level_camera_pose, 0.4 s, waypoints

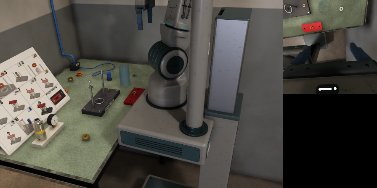R 3 338 1230, 0 100 0, 38 0 92, 110. Base. Camera 671, -2 50 86, 100 5 0
R501584558500600500538500592110 B500500500

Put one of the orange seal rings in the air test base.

B515500535
